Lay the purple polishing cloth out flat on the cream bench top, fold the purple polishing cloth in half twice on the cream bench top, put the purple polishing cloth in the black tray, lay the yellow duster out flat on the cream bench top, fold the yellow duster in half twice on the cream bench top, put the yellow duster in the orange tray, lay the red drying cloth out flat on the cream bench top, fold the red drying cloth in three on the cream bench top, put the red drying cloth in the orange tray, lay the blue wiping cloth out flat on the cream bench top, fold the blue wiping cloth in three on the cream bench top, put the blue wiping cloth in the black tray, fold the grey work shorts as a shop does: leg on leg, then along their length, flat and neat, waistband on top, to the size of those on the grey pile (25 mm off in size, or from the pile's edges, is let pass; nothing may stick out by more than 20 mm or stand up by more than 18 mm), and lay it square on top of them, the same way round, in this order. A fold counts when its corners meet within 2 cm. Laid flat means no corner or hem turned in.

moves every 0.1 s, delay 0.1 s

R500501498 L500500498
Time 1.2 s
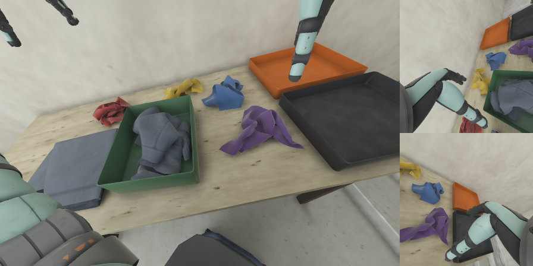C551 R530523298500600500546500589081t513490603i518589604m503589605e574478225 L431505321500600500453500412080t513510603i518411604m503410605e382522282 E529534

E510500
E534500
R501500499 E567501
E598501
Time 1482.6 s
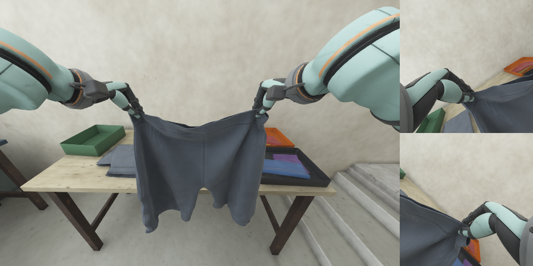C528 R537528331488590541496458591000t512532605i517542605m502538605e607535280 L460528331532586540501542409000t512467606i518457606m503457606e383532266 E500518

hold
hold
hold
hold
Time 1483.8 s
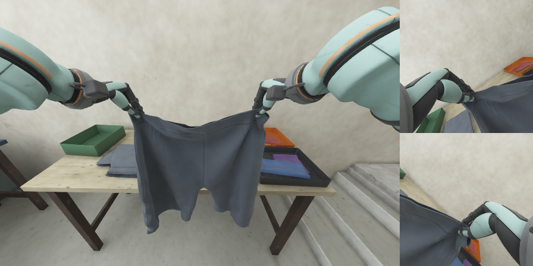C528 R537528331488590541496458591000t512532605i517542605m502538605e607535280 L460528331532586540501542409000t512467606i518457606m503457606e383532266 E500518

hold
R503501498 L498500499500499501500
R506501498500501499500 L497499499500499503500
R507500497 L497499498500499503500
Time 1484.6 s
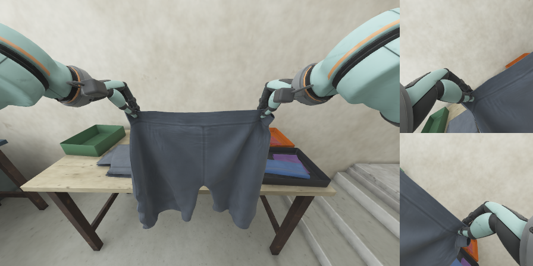C528 R540528331490590542496457590000t512532605i517542605m502538605e609536278 L458528331527588540501542409000t512466606i518457606m503457606e383531266 E500518

hold
hold
hold
hold
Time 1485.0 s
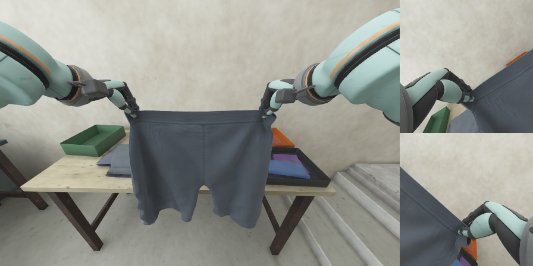C528 R541528331491590542497458590000t513532605i517542605m502538605e610535277 L458528331525588540501541409000t512466606i518457606m503457606e383530266 E500518

hold
hold
hold
hold
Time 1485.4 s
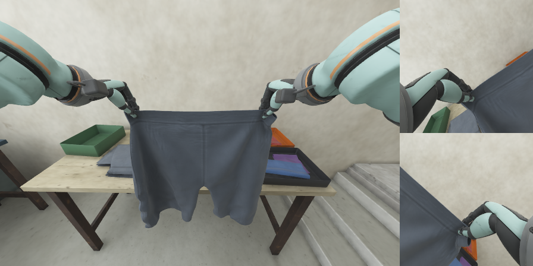C528 R541528331491590542497458591000t513532605i517542605m502538605e610535277 L458528331525588540501541409000t512466606i518457606m503457606e383530266 E500518

hold
hold
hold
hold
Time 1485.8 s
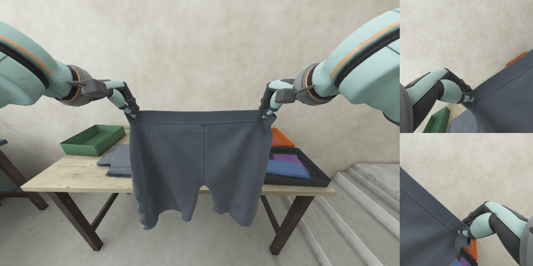C528 R541528331491590542497458591000t513532605i517542605m502538605e610535277 L458528331525588540501541409000t512466606i518457606m503457606e383530266 E500518

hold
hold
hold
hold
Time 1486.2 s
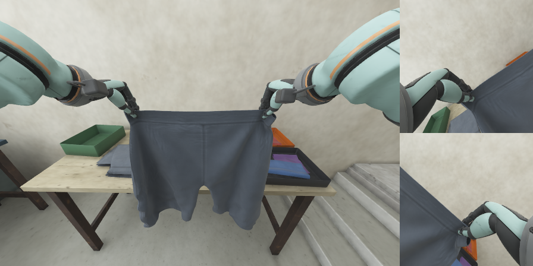C528 R541528331491590542497458591000t513532605i517542605m502538605e610535277 L458528331525588540501541409000t512466606i518457606m503457606e383530266 E500518

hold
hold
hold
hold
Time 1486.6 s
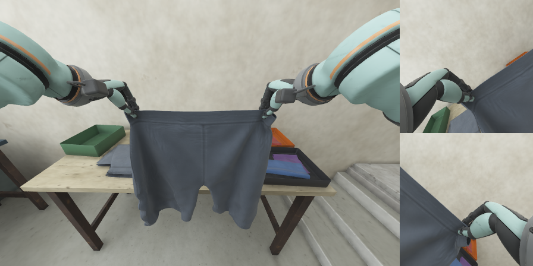C528 R541528331491590542497458591000t513532605i517542605m502538605e610535277 L458528331525588540501541409000t512466606i518457606m503457606e383530266 E500518

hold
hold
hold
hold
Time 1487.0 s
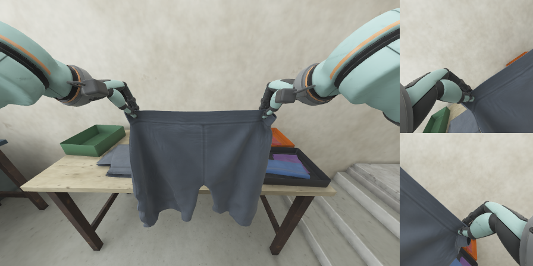C528 R541528331491590542497458591000t513532605i517542605m502538605e610535277 L458528331525588540501541409000t512466606i518457606m503457606e383530266 E500518

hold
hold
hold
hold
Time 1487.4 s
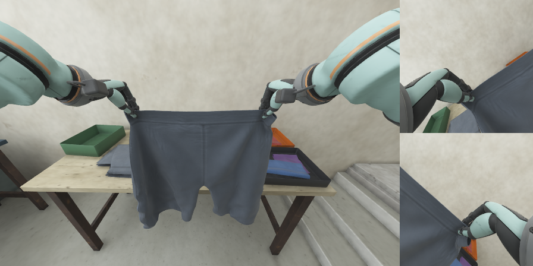C528 R541528331491590542497458591000t513532605i517542605m502538605e610535277 L458528331525588540501541409000t512466606i518457606m503457606e383530266 E500518

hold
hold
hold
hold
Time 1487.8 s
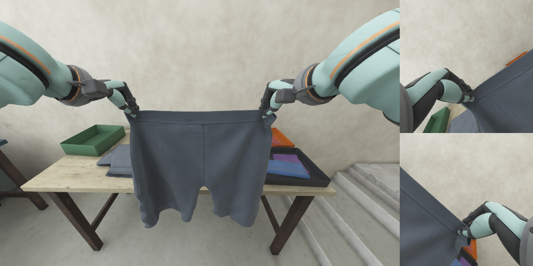C528 R541528331491590542497458591000t513532605i517542605m502538605e610535277 L458528331525588540501541409000t512466606i518457606m503457606e383530266 E500518

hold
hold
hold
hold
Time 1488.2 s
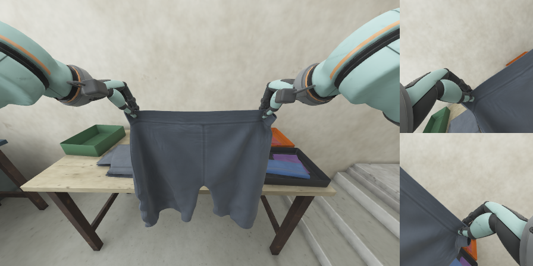C528 R541528331491590542497458591000t513532605i517542605m502538605e610535277 L458528331525588540501541409000t512466606i518457606m503457606e383530266 E500518

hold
R501502499 L498502499
R500510499499500500500 L498510499
R499519499 L498519500
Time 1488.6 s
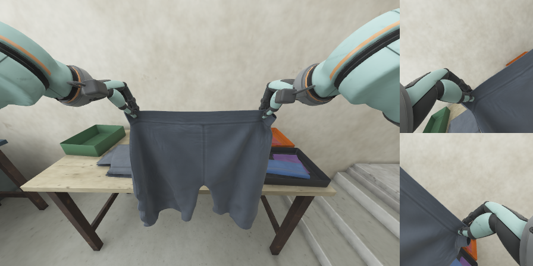C528 R541529331491590542497458591000t513532605i517542605m502538605e610535277 L458528331525588540501542409000t512466606i518457606m503457606e383530266 E500518

R499530500499500500500e504516501 L498530501499500501500
R499539500498500500500 L498539501498500501500
R499542500497500499500 L498542502497499500500
R499541500497500499500 L498541502
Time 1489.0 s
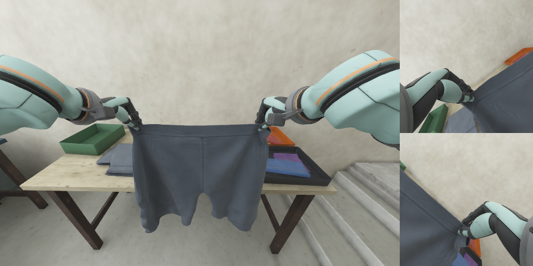C529 R540540330491591540497460591000t513532605i517542605m502538605e612540277 L457539331525589539500540408000t512466606i518457606m503457606e381534265 E500518

R498543499497501500500e502524501 L497542500498500501500
R498543499 L496542500498500501500
R497543500498500500500 L497543500498500500500
R497545501497500500500 L498545500497500500500
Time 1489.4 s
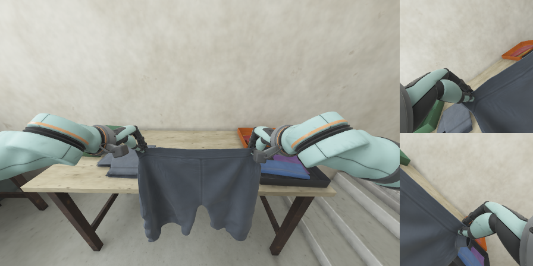C528 R539560332492593537497463593000t513532605i517542605m502538605e613552278 L457559333525590536501537407000t512466606i518457606m503457606e378543265 E500518

R497543502497500500500 L498544501497499501500
R498542501497501499500 L498544500
R498542500498501500500 L497542500498500500500
R498542500498501500500 L497542500498500500500
